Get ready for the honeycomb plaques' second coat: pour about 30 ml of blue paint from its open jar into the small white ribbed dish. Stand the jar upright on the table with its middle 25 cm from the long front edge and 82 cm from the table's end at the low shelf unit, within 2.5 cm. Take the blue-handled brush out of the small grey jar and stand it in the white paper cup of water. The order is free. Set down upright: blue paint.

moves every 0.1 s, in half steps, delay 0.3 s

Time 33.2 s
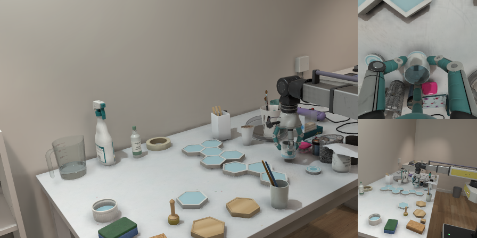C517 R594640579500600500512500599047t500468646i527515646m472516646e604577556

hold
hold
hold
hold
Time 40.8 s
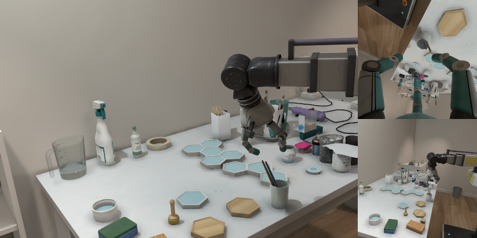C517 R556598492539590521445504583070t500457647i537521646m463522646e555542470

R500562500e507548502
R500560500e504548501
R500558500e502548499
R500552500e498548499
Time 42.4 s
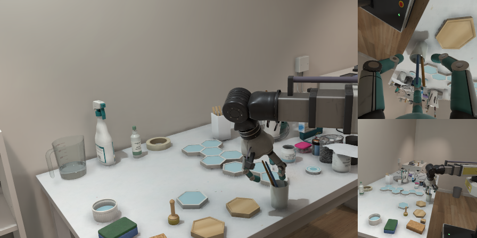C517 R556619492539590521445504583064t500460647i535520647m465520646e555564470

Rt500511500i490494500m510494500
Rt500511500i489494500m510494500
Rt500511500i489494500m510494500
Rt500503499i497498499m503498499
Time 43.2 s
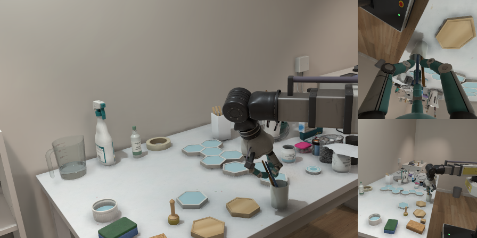C517 R556619492539590521445504583016t500484646i514508646m486508646e555564470

Rt500503501i497498501m503498501
Rt500502499i497498499m503498499
Rt500506497i492495496m508495496
Rt500501499i499499499m501499499
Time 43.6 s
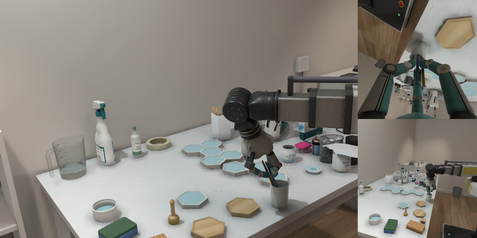C517 R556619492539590521445504583009t500488647i511506647m489507647e555564470

hold
Rt500503499i496498498m504498498
Rt500507497i491495495m509495495
Rt500508496i489494494m511494494
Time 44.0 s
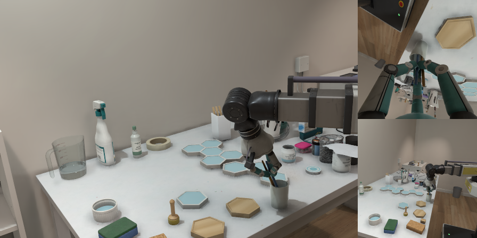C517 R556619492539590521445504583003t500490646i508504646m491505646e555564470

hold
R500498500
R500492500e500492500
R500482500e500482500
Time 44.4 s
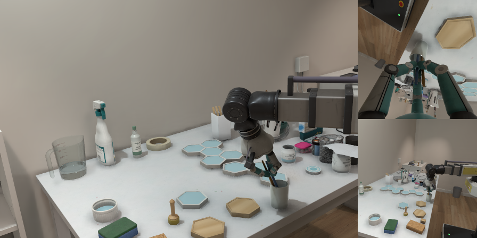C517 R556619492539590521445504583001t500491646i507504646m492504645e555564470

R500472500e500470500
R500462500e500462500
R500452500e499456498
R500444500e497452497
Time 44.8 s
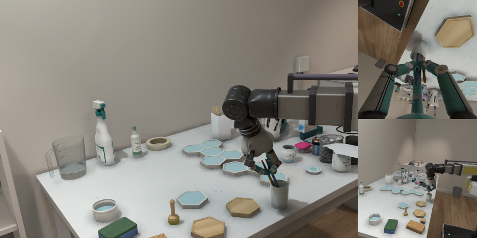C517 R556617492539590521445504583001t500491646i507504646m492504645e555562470

R500440500e495452497
R500442500e497452497
R500442500e498452499
R500442500e498452499
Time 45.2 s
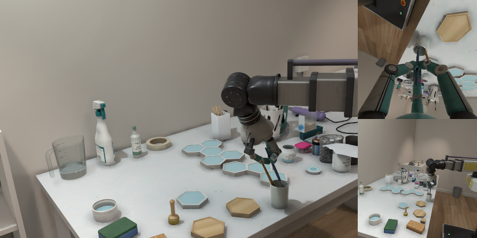C517 R556607492539589522445504583001t500491646i507504646m492504645e555554470

R500442500e499452498
R500442500e499452498
R500444500e500452500
R500444500e500452500
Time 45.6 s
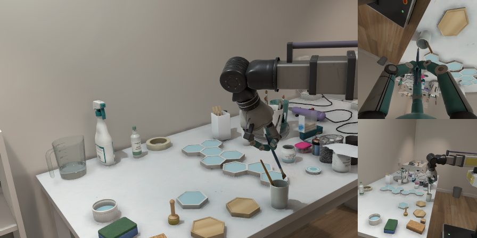C517 R556597492540589522445504583001t500491646i507504646m492504645e554544470

R500444500e500452500
R500444500e500452500
R500444500e500452500
R500442500e499452498
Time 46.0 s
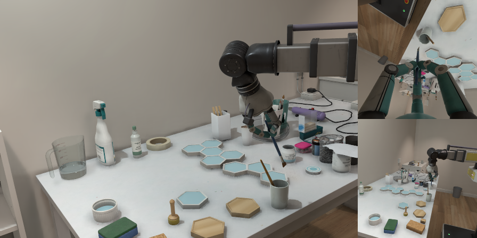C517 R556587492540589522445504583001t500491646i507504646m492504645e554534470

R500442500e499452498
R500442500e499452498
R500442500e499452498
R500442500e500452500
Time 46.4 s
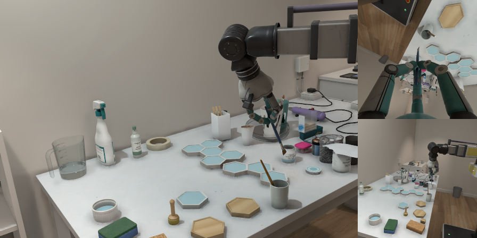C517 R556577492540589522445504583001t500491646i507504646m492504645e554524470

R500442500e500452500
R500444500e502452499
R500444500e502452499
R501446502e502452499
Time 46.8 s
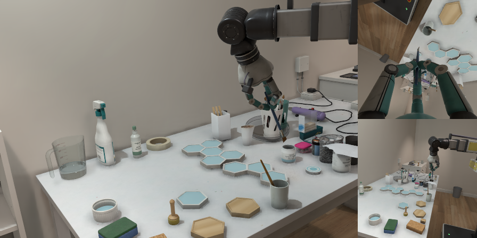C517 R556567492540589522445504583001t500491646i507504646m492504645e554514470

R501452502e505452503
R500462500e507460502
R502476499e504474501
R500490500e502490499
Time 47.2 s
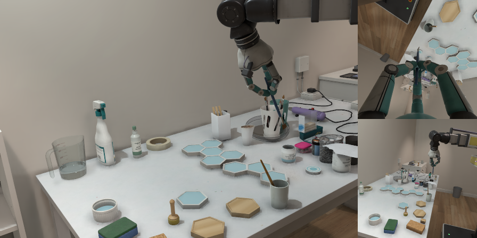C517 R556557492540589522445504583001t500491646i507504646m492504645e554504470

hold
R500500500
hold
hold
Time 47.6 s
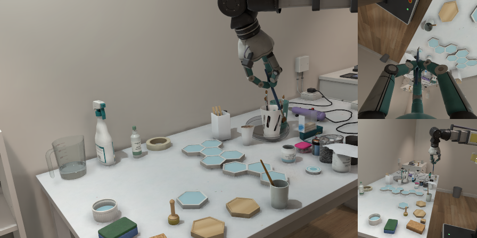C517 R556553492539590521445504583001t500491646i507504646m492504645e555498470

hold
R501500510501504502500
R505502524502508506500
R508506548501516510500
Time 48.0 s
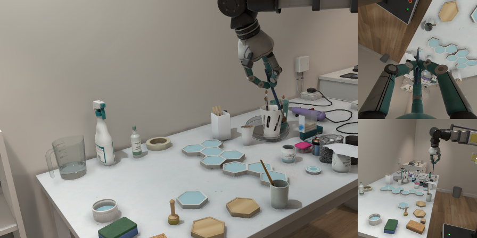C517 R556553492539590521445504583001t500491646i507504646m492504645e555498470

R512508567500522515500
R512510588501530518500
R514512600504534520500
R514512609504536520500
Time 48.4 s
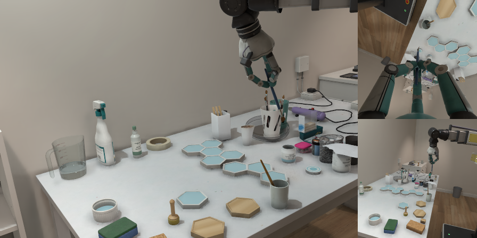C517 R557554498536591519451501587001t500491646i507504646m492504645e557498474

R513510613504534520500
R512508615506534519500
R510506618506534519500
R509506619506534519500
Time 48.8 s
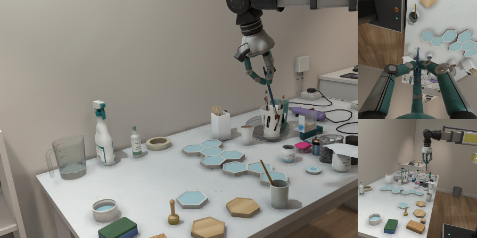C517 R560556518527595513473495596001t500491646i507504646m492504645e562498494

R509506620506532519500
R510504618508530519500
R510502616508528519500
R508502617508528519500
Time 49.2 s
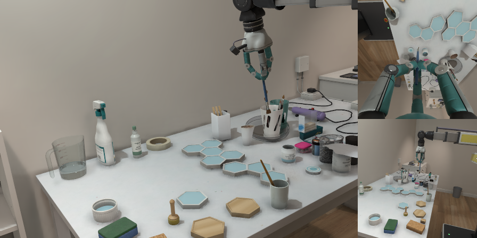C517 R562558542517598511498489599001t500491646i507504646m492504645e568498515

R509502619507528517500
R509500619507528517500
R510498618507526517500
R510496618507526517500
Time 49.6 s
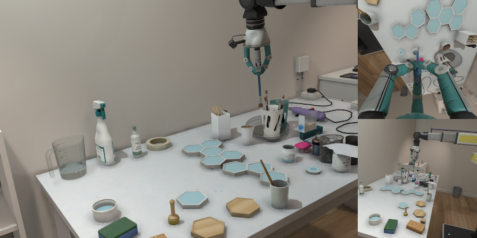C517 R563559566507599513519486597001t500491646i507504646m492504645e574498536

R510496618507524517500
R510496616507524517500t500508496m508494495
R511496614507524517500
R511496605507522515500
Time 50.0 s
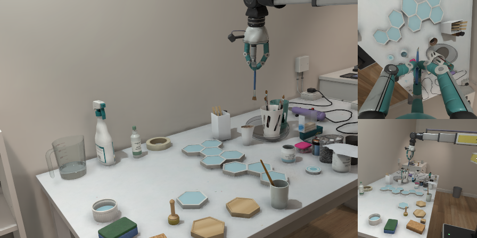C517 R565558590498599517539485591001t500491646i507504646m492504645e579498556

R509496591505518511500
R508496567504512507500
R504498541504508505500
R501498518
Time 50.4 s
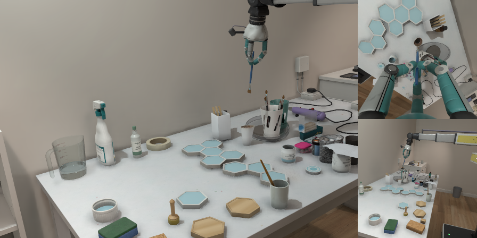C517 R567557612491597521554487583001t500491646i507504646m492504645e584498575

hold
hold
hold
R502502499
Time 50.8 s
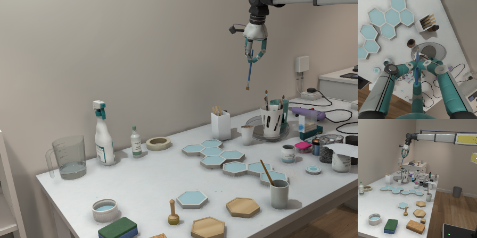C517 R568557619489597524558487580001t500491646i507504646m492504645e585498583

R500512500e502512499
R500526500e502526499
R500542500e501538502
R500554500m509495495e499546504
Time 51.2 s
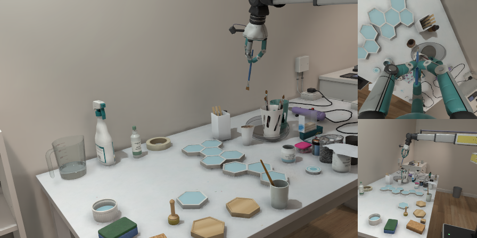C517 R568557619489597524558487580001t500491646i507504646m492504645e585498583

R500562500e499550504
R500560500e499548504
R500560500e501548502
R500560500e501548502
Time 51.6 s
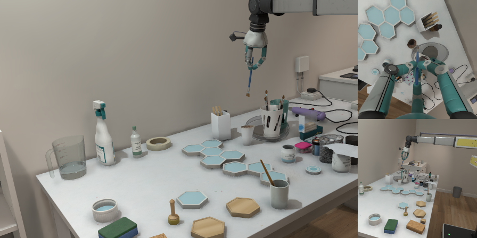C517 R568566619489597523558487580001t500491646i507504646m492504645e585505583

R500560500e501548502
R500560500e500548500
R500560500e502548499
R500558500e502548499
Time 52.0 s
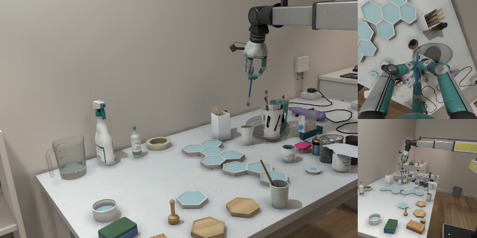C517 R568576619490597523558487580001t500491646i507504646m492504645e585515584

R500554500e502548499
R500546500e505548494
R500530500e503532495
hold
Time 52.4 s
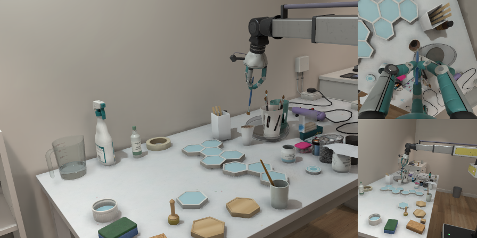C517 R568586619490597523558487580001t500491646i507504646m492504645e585525584

hold
R500498500501502502500
R500500500499506502500
R500500500497514505500
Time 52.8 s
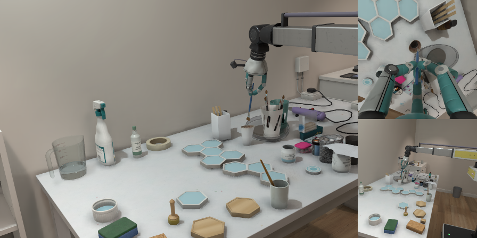C517 R568591619489597524558487580001t500491646i507504646m492504645e585532583

R498502501497522505500
R498500499498528507500
R496500499496530507500
R498500499496530507500
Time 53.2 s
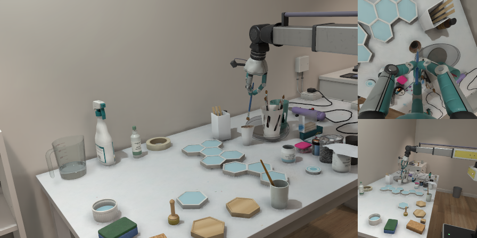C517 R568591619488597523564489576001t500491646i507504646m492504645e586531583

R498500501496530507500
R498500501496528507500
R498500501498526507500
R498500501497518505500
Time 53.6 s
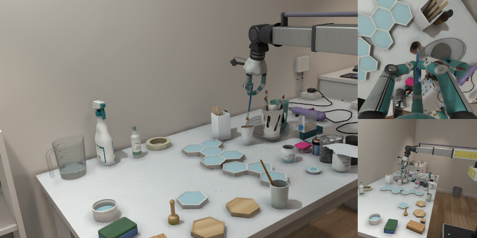C517 R567591619489597524578494562001t500491646i507504646m492504645e585531583

R498500499499512502500
R500500500
hold
hold
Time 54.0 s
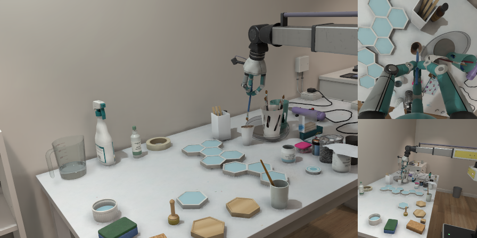C517 R567591619488597523587499549001t500491646i507504646m492504645e585531583

R500504500
R500514500e500514500
R500530500e500530500
R500546500e499542502
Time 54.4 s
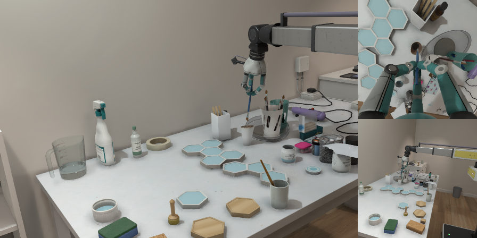C517 R567591619489597524588499547001t500491646i507504646m492504645e585531583

R500560500e497548505
R500562500e497548505
R500560500e497548505
R500560500e499548502
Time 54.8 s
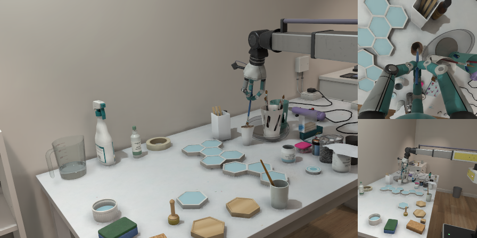C517 R567597619489597523588499548001t500491646i507504646m492504645e585536583

R500560500e499548502
R500560500e499548502
R500556500e500548500
R500544500e503546495
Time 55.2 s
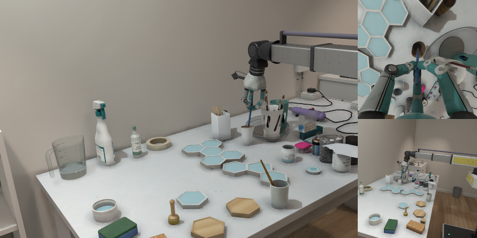C517 R567607619489597522588499548001t500491646i507504646m492504645e584547584

R500528500e503530495
hold
Ri491494494m509496495
hold
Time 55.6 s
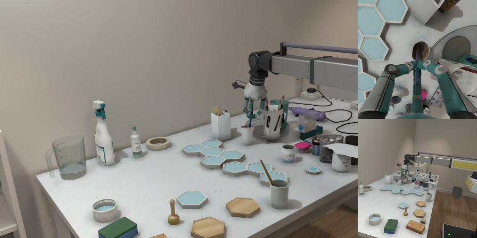C517 R567617619489597524588499548001t500491646i507504646m492504645e585556583

hold
Rt500507496i492494495m508496496
R500500500500502500500t500503498i496497498m504498498
Rt500499500i500501500m499500500
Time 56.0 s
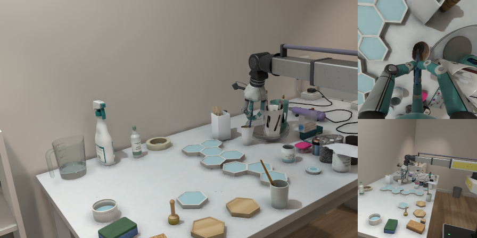C517 R567617619489597524588499548001t500491646i507504646m492505645e585558583

hold
Ri501501500m499501500
Rt500499500
Rt500498500i502501500m499501500
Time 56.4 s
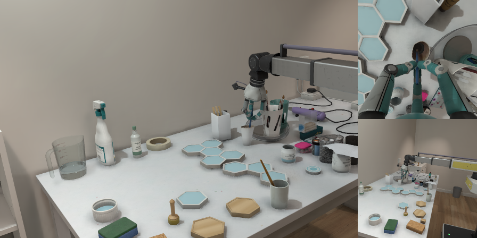C517 R567617619489597524588499547003t500490646i508505646m491505646e585558583

Rt500494500i506503500m495503500
Rt500491500i509505500m492505500
Rt500488500i511506500m489506500
Rt500488501i511506501m488507501
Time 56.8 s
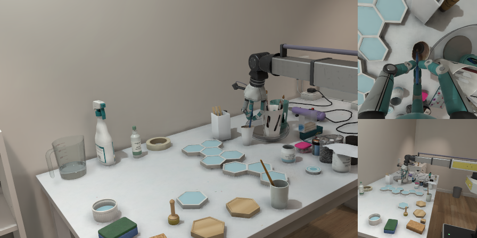C517 R567617619489597524588499547006t500488646i509506646m490506646e585558583

Rt500488501i511506501m488506501
Rt500488500i511506500m488506500
Rt500488500i511507500m489506500
Rt500488500i511507500m489506500
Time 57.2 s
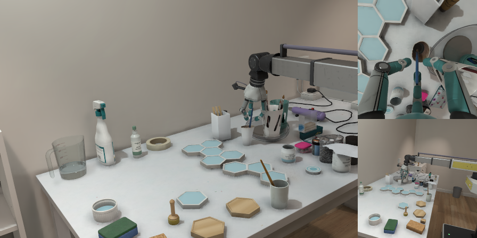C517 R567617619489597524588499547033t500475646i521512646m479512646e585558583

Rt500488500i511506500m489506500
Rt500490500i510506500m491506500
Ri507504500
hold
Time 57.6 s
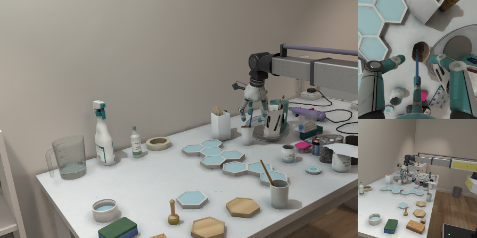C517 R567617619489597524588499547062t500461647i533519647m466519646e585558583

R500494500e501494502
R500482500e501482502
R500466500e500466500
R500452500e502456499
